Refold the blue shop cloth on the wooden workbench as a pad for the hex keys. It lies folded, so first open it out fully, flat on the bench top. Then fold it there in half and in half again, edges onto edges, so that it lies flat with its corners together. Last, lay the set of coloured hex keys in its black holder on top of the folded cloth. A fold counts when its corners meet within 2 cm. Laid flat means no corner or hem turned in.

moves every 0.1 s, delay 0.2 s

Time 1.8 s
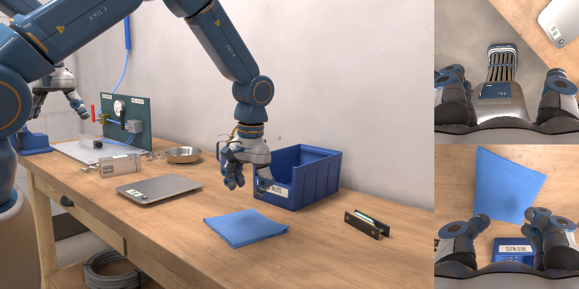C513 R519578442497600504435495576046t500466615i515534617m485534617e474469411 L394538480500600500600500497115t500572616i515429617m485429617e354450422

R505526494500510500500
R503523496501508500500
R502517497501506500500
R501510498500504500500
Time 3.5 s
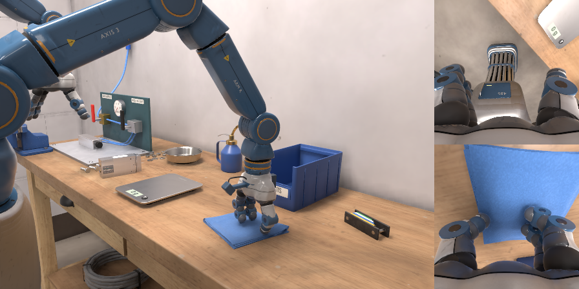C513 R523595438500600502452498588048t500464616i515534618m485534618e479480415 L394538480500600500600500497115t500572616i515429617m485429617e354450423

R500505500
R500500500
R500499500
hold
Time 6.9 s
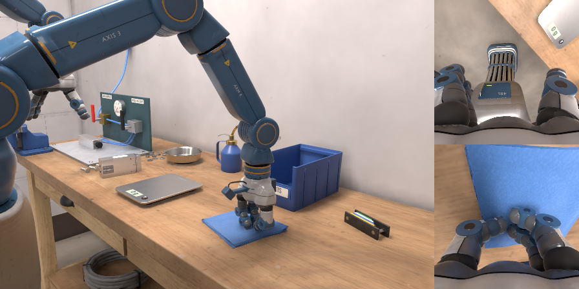C513 R523597438500600501452499588000t500490608i515512612m485512612e480482416 L394538480500600500600500497115t500572616i515429617m485429617e354450423

Rt500498502i500501502m500501502
R500504499t500506497i500494498m500494498
Rt500509494i500491495m500491495
R499503499t500508495m500492496
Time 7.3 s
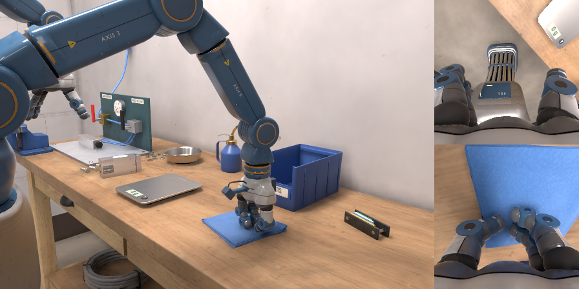C513 R523597438500600501452499588004t500487612i515513614m485514615e480482416 L394538480500600500600500497115t500572616i515429617m485429617e354450423

Ri500495497
Rt500503499i500497499
R500501500
R500502500t500503499i500497499m500497499
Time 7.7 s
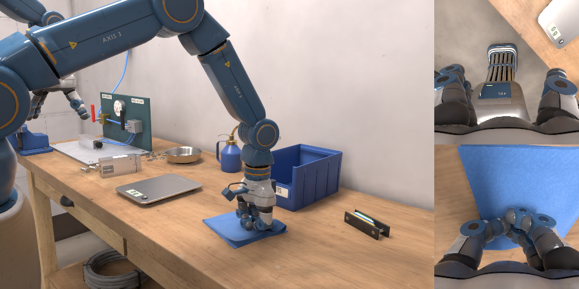C513 R523598437500600501452499588000t500494608i515507611m485507612e480482416 L394538480500600500600500497115t500572616i515429617m485429617e354450423

R500502500
Rt500503498m500496498
Rt500504498i500496499
R500503500
Ri500496498m500496498
Rt500504497
Rt500505497m500495498
Ri500496498
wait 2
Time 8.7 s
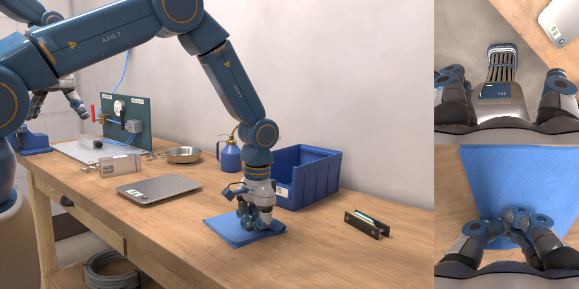C513 R523597438500600501452499588000t500495609i515506612m485506612e480482416 L394538480500600500600500497115t500572616i515429617m485429617e354450423

R500494501t500504497
R498486502t500503499i500498499m500497499
R497478504t500502499m500498499
R496473505t500502499i499499499
R498476504t500493506i499506506m500505506
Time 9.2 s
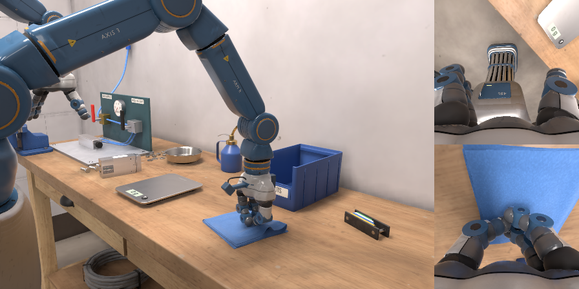C513 R522592439500600501452499588000t500494610i516506613m484506613e478478416 L395538480500600500600500497115t500572616i515429617m485429617e354450423

R499488502t500496506i499502507m501501506
Ri500500505
Rt500501502i500496501m500497501
Rt500494500i500500499m500501499
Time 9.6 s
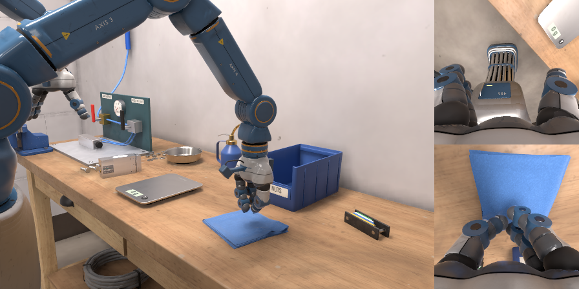C513 R521586440500600501452499588000t500490616i515510620m485510620e475474415 L394538480500600500600500497115t500572616i515429617m485429617e354450423

Rt500488500i500507497m500508497
Rt500483500i500516498m500517499
Rt500483500i500521499m500521500
Rt500480500i500525500m500522501
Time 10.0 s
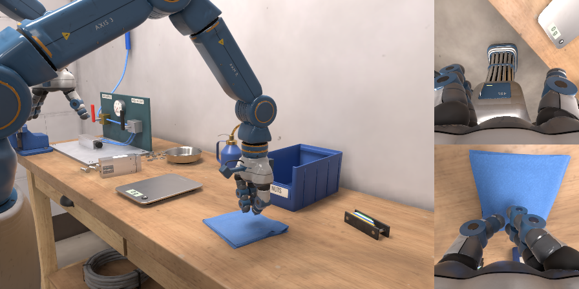C513 R521586440500600501452499588008t500481616i515511618m485512617e475474415 L394538480500600500600500497115t500572616i515429617m485429617e354450423

Rt500483500i500521500m500519500
Ri500515499m500515499
hold
hold
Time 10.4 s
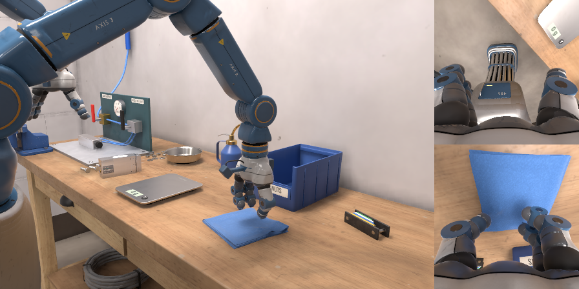C513 R521586440500600501452499588050t500462616i515535618m485534618e476474415 L394538480500600500600500497115t500572616i515429617m485429617e354450423

hold
hold
hold
R500508499501500501500
R500516499502499501500
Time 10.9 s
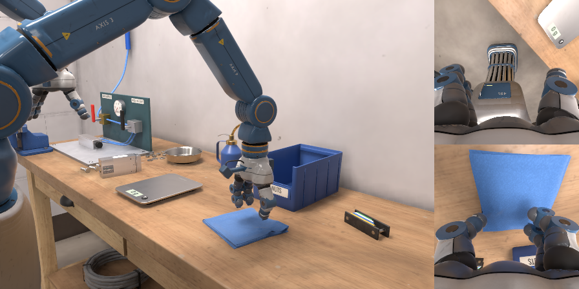C513 R521586440500600501452499588058t500459616i515539617m485539617e476474415 L394538480500600500600500497115t500572616i515429617m485429617e354450423

R501519499502499501500
R501517499501500501500
R500515500
R500512500
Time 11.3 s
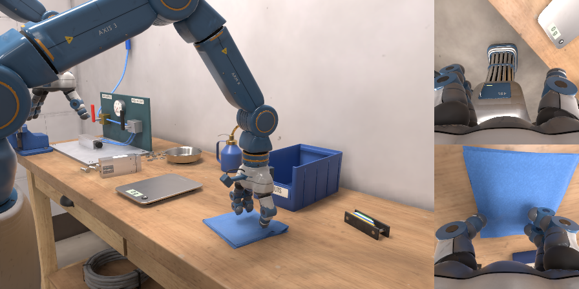C513 R522592440498600503451496587058t500459616i515539617m485540617e479479415 L394538480500600500600500497115t500572616i515429617m485429617e354450423

R500506500
R499505500t500499500
hold
hold
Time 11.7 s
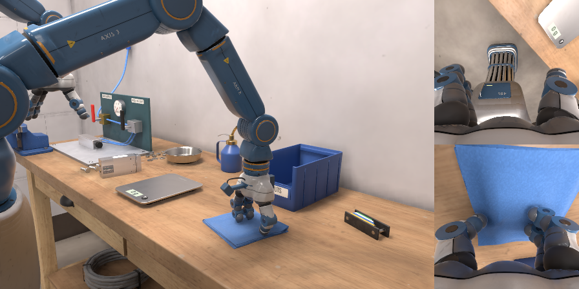C513 R522595440499600503451497587058t500460616i515540617m485540617e479481416 L394538480500600500600500497115t500572616i515429617m485429617e354450423

hold
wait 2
Rt500502501i500497500m500497500
Rt500502500i500498500m500498500
R499503500t500508499i500493499m500494499
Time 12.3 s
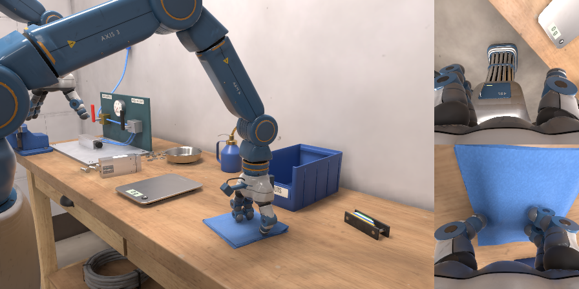C513 R522595440499600502451498587057t500459616i515539617m485539617e479481416 L394538480500600500600500497115t500572616i515429617m485429617e354450423

Rt500501500i500499500m500499500
Rt500507499i500495499m500495499
R499503500t500500501i500501500m500500501
Rt500501501i500498500m500498500
Ri500499500m500500501
R499502500t500506499i500495499m500495499
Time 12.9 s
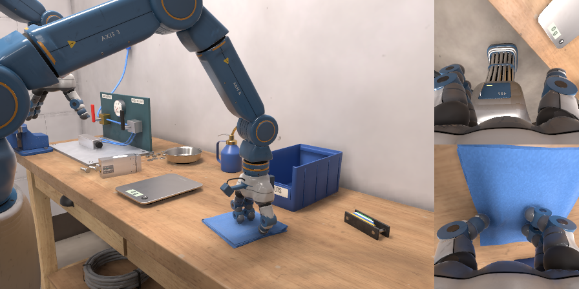C513 R522595439499600503451497587049t500464615i515535617m485535617e479481416 L394538480500600500600500497115t500572616i515429617m485429617e354450423

Rt500501500i500499500m500499500
Rt500506499i500495499m500495499
R499503501t500500501i500500501m500500501
Rt500502500i500498500m500498500
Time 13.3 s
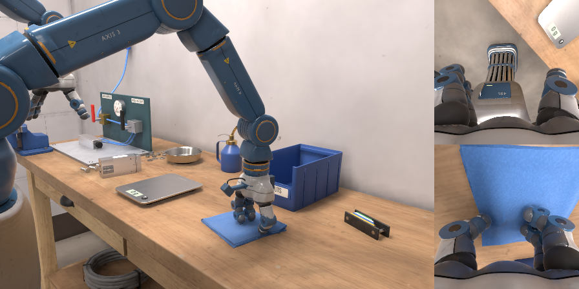C513 R522595439499600503451497587044t500466615i515532617m485533617e480481415 L394538480500600500600500497115t500572616i515429617m485429617e354450423

Rt500500501i500500501
Rt500502500i500498500m500497499
R499502500t500509498i500493498m500492498
Rt500502501i500498500m500498500
Rt500504499i500496499m500496499
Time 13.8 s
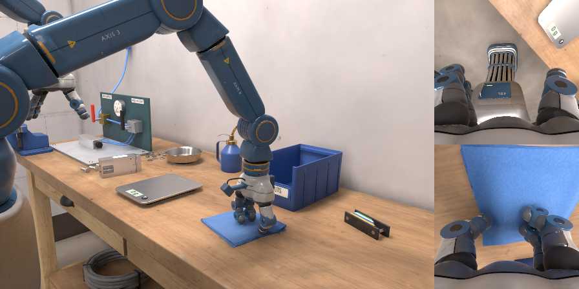C513 R522595439499600503451497587038t500469615i515529617m485529617e480481416 L394538480500600500600500497115t500572616i515429617m485429617e354450423

Rt500499502i500500501m500500501
Rt500499501
Rt500506499i500495499m500496499
Rt500501501i500498500m500498500
Rt500504499i500496499m500496499
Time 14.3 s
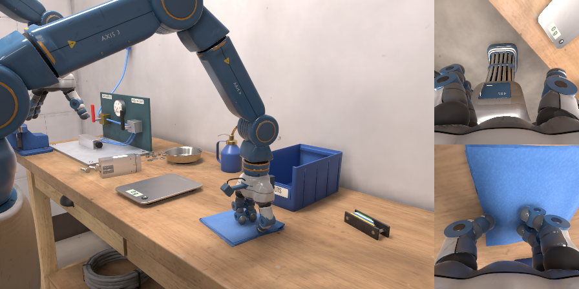C513 R522595439499600503451497587032t500472615i515527617m485527617e480481415 L394538480500600500600500497115t500572616i515429617m485429617e354450423

R499503501t500499501i500500501m500500501
R499503501t500501500i500498500m500499500
Rt500499502i500500501m500500501
Rt500500501i500499500m500499500
Rt500506498i500494498m500494498
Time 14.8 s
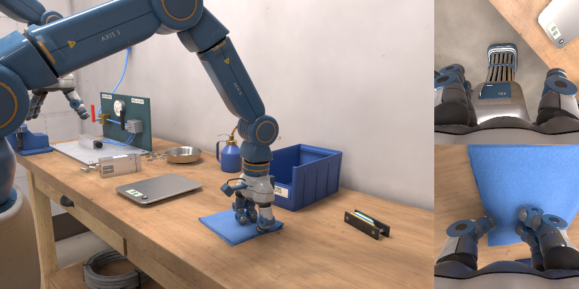C513 R522596439499600503451497587027t500475615i515524617m485524617e480481415 L394538480500600500600500497115t500572616i515429617m485429617e354450423

Rt500513494i500488495m500488495
Rt500514493i500487494m500487494
Rt500495503i500503502m500503502
R500501500t500497503i500501502m500502502
R500501500t500501501i500499500m500499500
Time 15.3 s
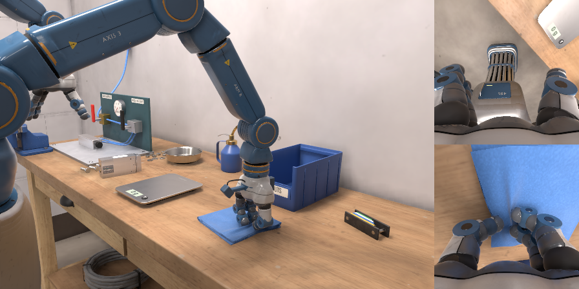C513 R522596440498600503451496587007t500485611i515515614m485515613e480481415 L394538480500600500600500497115t500572616i515429617m485429617e354450423

R500502499t500501500i500498499m500498499
Rt500499501i500499500m500499500
R499502500t500496502i500501501m500502501
R499503500t500495503i500502502m500503502
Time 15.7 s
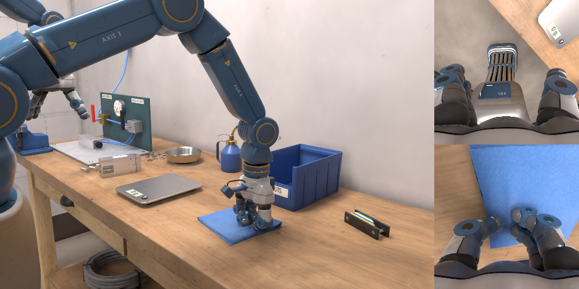C513 R522597440498600503451496587009t500485612i515516615m485516614e480482415 L394538480500600500600500497115t500572616i515429617m485429617e354450423

Rt500495503i500503502
Rt500495503
Rm500502501
Ri500502501
Rt500499501i500499500m500499500
Rt500502499i500496498m500496498
Rt500504498i500495497m500494497
Rt500505498i500494497m500494497
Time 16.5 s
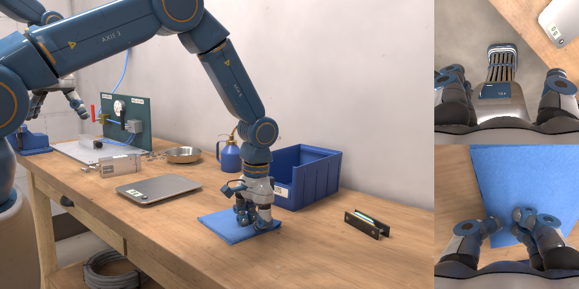C513 R522596440499600503451496587010t500484612i515516616m485517615e480482415 L394538480500600500600500497115t500572616i515429617m485429617e354450423

Rt500507496i500493496m500493496
Rt500506497i500494497m500494497
Rt500505498i500495498m500495498
hold
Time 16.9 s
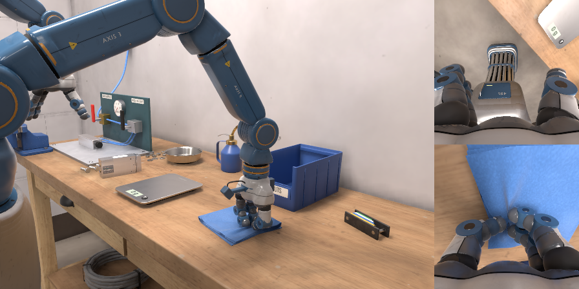C513 R521597440498600503451496587000t500490609i515510612m485510612e480482415 L394538480500600500600500497115t500572616i515429617m485429617e354450423

R500501500t500503499i500497499m500497499
R500502500i500497499m500497499
R500502500t500503499i500496499
Rm500497499
Ri500496498
R500503499t500504498m500496499
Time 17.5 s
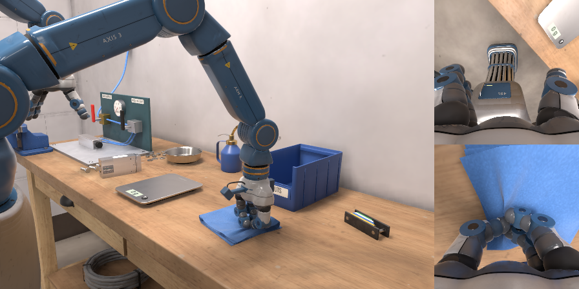C513 R522597440498600503451496587000t500493609i515506612m485506612e480482416 L394538480500600500600500497115t500572616i515429617m485429617e354450423

hold
Ri500496498m500496498
hold
Rt500505497i500495497
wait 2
Rm500496497
R500497501t500503498i500496498m500497498
R499492502t500502499i500498499m500498499
R497484503t500501500i500498500m500499500
R496476504i500499500
